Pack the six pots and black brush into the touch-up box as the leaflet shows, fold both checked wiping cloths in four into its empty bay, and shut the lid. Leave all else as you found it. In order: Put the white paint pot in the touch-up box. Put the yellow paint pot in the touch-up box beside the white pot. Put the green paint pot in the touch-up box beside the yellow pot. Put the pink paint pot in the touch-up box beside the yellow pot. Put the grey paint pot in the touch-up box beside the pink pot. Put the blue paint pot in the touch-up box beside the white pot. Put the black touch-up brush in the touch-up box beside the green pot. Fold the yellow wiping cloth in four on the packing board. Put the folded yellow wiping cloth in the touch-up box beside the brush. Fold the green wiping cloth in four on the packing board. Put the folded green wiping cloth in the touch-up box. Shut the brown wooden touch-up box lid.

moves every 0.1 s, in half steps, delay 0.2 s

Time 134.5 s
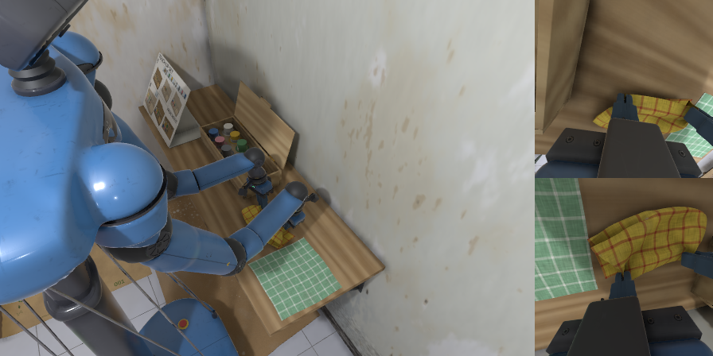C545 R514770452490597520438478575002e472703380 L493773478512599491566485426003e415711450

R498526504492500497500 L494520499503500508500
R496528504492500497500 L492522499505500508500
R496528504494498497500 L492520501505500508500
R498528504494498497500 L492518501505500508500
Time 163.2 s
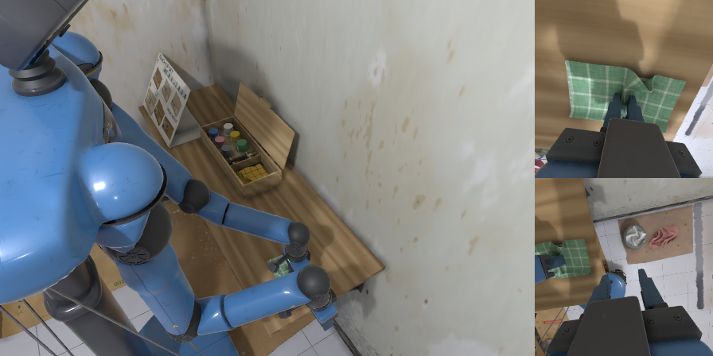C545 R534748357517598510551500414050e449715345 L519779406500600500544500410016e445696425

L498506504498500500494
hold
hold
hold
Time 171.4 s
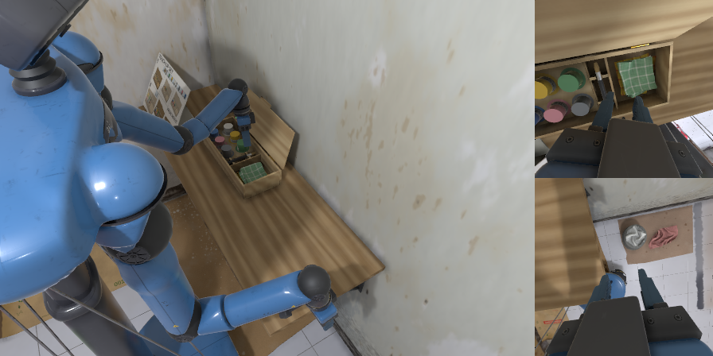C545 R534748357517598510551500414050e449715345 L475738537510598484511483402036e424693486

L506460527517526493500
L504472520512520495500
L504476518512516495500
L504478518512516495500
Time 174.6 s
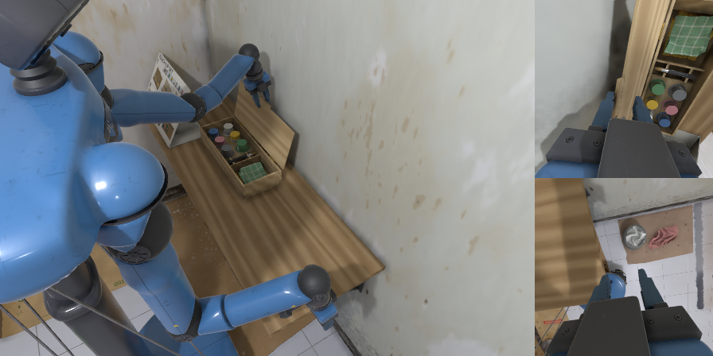C545 R534748358517598510551500414050e449715345 L490714567521597513416525451036e433676499

L460508480505500492500
L458514478503500492500
L450520476505500492500
L443524469505500488500
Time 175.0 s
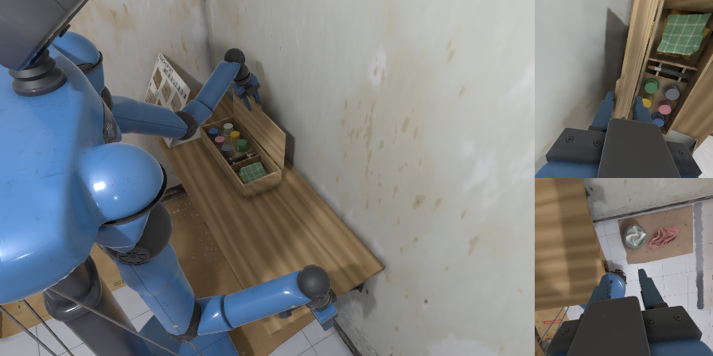C545 R534748357517598510551500414050e449715345 L480715561528595516418532452036e424689492

L439532468507500487500
L441538469507500487500
L443546469507500485500
L446552471507500485500
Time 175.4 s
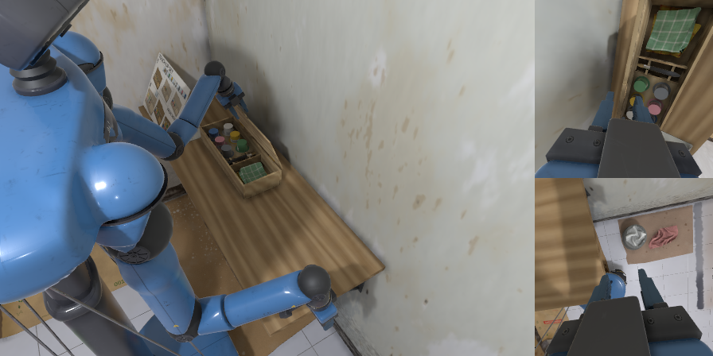C545 R534748357517598510551500414050e449715345 L467721553536591522422542454036e412702479

L452558476509500485500
L456564478509500485500
L462570481507500487500
L465572483507500487500
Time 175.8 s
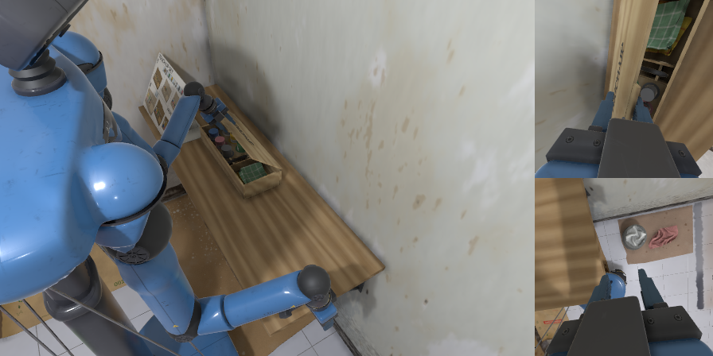C545 R534748357517598510551500414050e449715345 L455733546547584528428555458036e400711463

L473568488507500489500
L481558492505500492500
L486546495503500494500
L490538497502500496500
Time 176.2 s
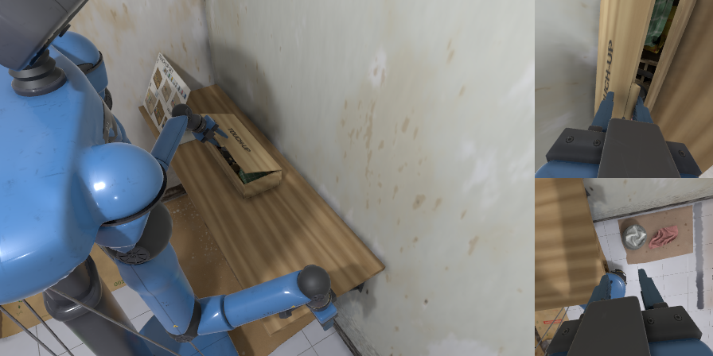C545 R534748357517598510551500414050e449715345 L449746543554578532433563461036e395714451

L494534499502500496500
L496532502502500496500
L496532502
L498534502502500498500
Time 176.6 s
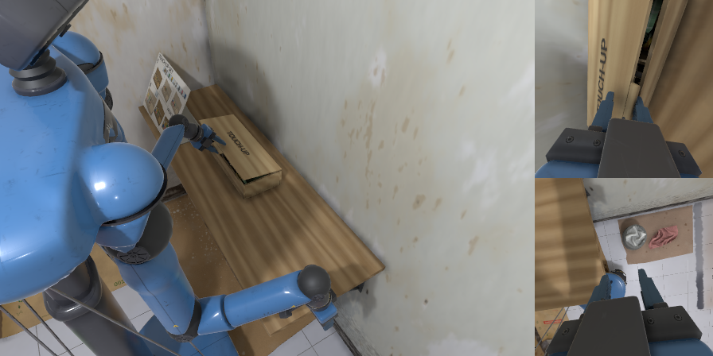C545 R534748357517598510551500414050e449715345 L447753542557575533435566462036e393715448

L498534502502500496500
L500530502
L500520502500500498500
hold
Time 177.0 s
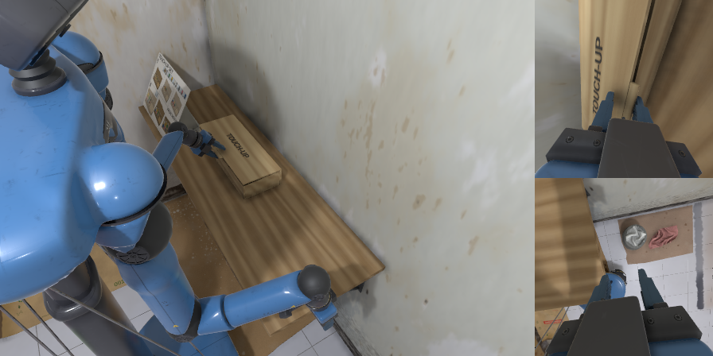C545 R534748357517598510551500414050e449715345 L446759541558574534436568463036e393715447

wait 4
L500506502
hold
hold
hold
L490500497497500506500
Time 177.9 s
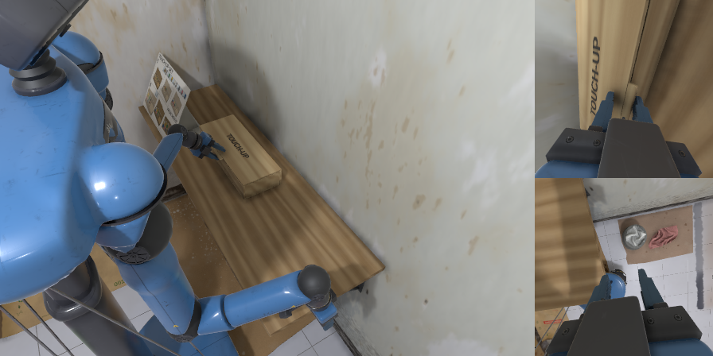C545 R534748357517598510551500414050e449715345 L446760541559573534437568463036e393715446

L481492492493500511500
L477482490491500515500
L479470492488500519540
L484454495486500523540
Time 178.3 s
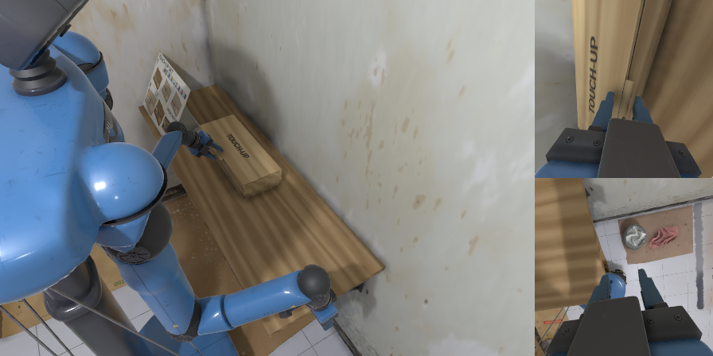C545 R534748357517598510551500414050e449715345 L442757539553579531432562460036e392715446

L490440497486500523540
L494430499488500519540
L494428501490500517536
L496442502493500513500
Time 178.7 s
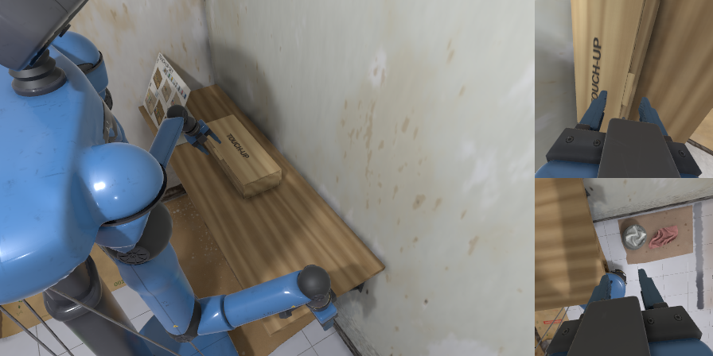C545 R534748357517598510551500414050e449715345 L439743537540589524424546455073e395714452

L498460502493500507500
L500480502496502504500
hold
hold
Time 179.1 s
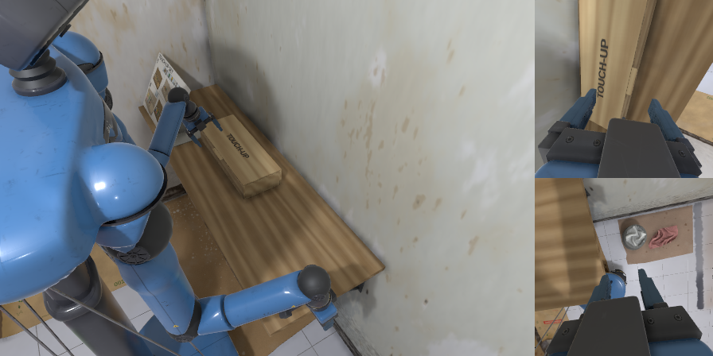C545 R534748357517598510551500414050e449715345 L438733536534592520421539453094e397713458

hold
hold
L502504504
L501502506
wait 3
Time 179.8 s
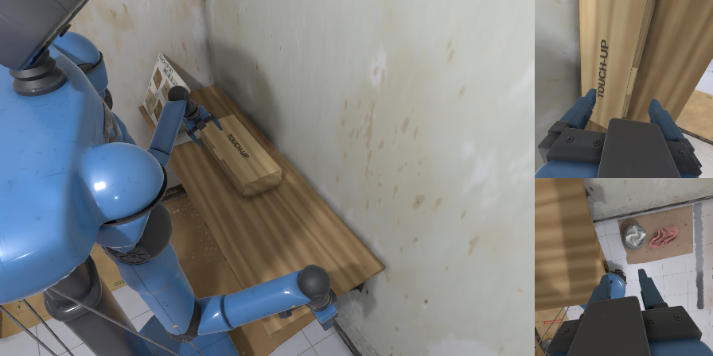C545 R534748357517598510551500414050e449715345 L439733537534592520420539454094e397712459

hold
hold
hold
hold
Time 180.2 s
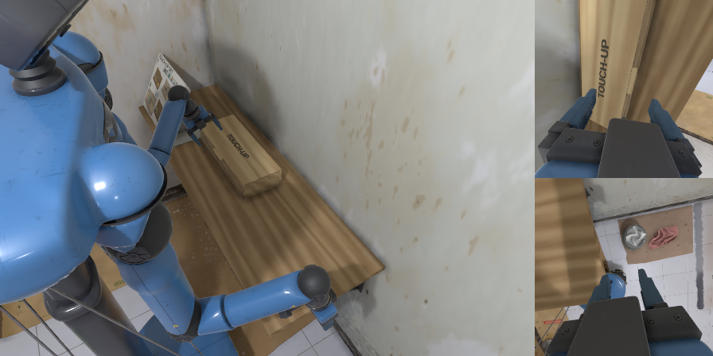C545 R534748357517598510551500414050e449715345 L438733537534592520420539454094e397712459

hold
hold
hold
hold
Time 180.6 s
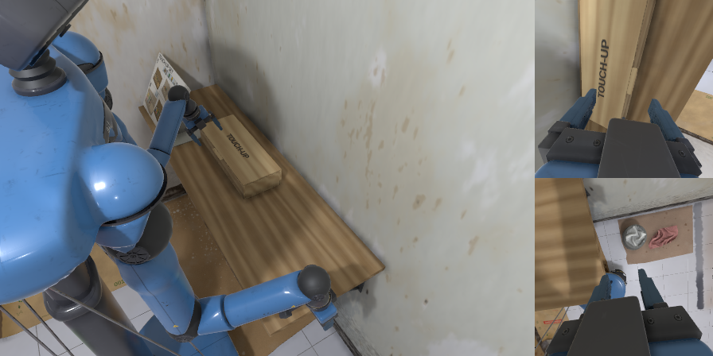C545 R534748357517598510551500414050e449715345 L438733537534592520420539454094e397712459

done
